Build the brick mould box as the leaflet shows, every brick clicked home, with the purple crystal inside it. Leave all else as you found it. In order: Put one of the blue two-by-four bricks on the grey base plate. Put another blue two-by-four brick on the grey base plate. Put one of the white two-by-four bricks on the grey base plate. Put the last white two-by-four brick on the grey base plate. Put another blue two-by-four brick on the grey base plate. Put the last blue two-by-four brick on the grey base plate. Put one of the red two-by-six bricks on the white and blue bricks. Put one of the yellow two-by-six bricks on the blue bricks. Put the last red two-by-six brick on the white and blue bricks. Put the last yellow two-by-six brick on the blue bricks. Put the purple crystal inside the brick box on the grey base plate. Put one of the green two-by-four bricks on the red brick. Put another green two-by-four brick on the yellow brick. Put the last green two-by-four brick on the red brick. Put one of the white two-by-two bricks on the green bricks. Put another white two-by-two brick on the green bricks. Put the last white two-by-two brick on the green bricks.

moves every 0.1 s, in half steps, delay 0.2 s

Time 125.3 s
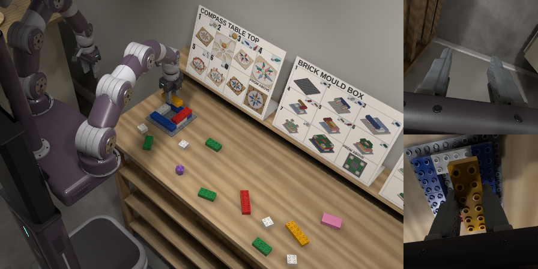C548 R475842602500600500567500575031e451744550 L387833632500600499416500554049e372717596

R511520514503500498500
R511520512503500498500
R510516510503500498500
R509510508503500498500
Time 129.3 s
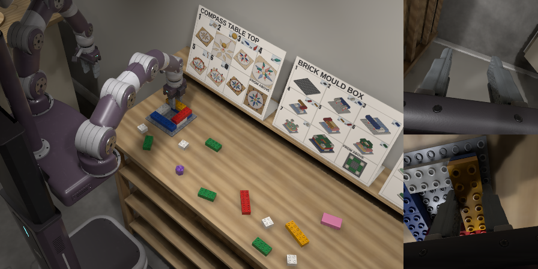C548 R478854607501600503567497574031e453757553 L387833632500600499416500554049e372717596

R499506496
R500512497
R500518497
R500524497
R500528497
R500530497
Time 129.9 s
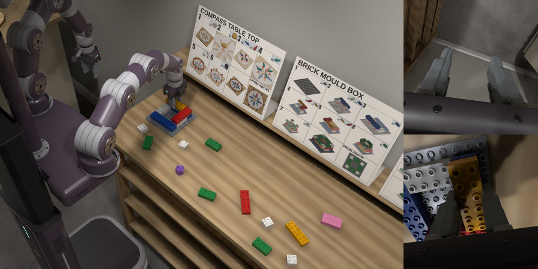C548 R478854607502600503567497575031e454758553 L387833632500600500416500554049e372717596

R500532497
hold
R500530497
R500532497
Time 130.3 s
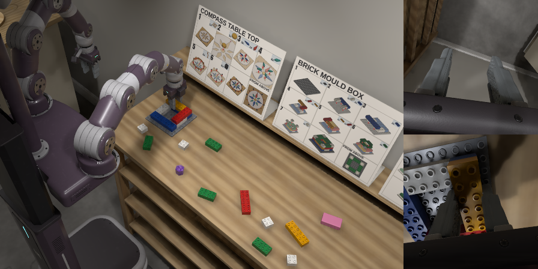C548 R478855607501600503567497575031e454759554 L387833632500600500416500554049e372718596

hold
R500532497
hold
hold
hold
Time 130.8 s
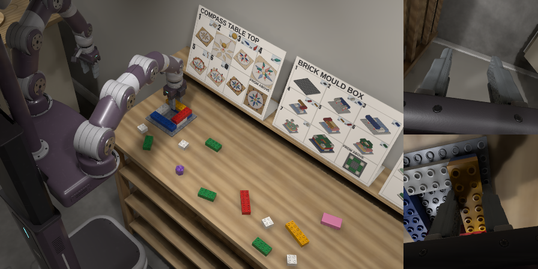C548 R478855607501600503567497575031e454759554 L386832631500600500416500554049e372718596

R500532497
R500534497497500502500
hold
R500532497497500502500
R500532497
R500532497
